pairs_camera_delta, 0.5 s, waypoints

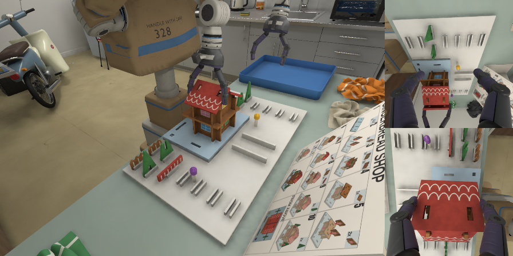R 46 -109 680, -7 88 46, -78 -33 52, 122, tips 0 -70 146, 0 68 147. L 293 -271 806, -15 92 37, 79 34 -52, 100, tips 0 59 146, 0 -58 146. Base. Camera 528, -7 -79 -61

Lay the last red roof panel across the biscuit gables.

R: position x=+1 y=+2 z=+2 rotation rx=-0.6 ry=-0.2 rz=+0.3 grip=-15 thumb thumb_x=+0 thumb_y=+26 thumb_z=+4 index index_x=+0 index_y=-43 index_z=+2 | L: position x=-1 y=+0 z=+0 rotation rx=+0.1 ry=+0.0 rz=+0.0 grip=-1 thumb thumb_x=+0 thumb_y=+0 thumb_z=+0 index index_x=+0 index_y=+0 index_z=+0 | base forward=+0 left=+0 turn_left=+0.0
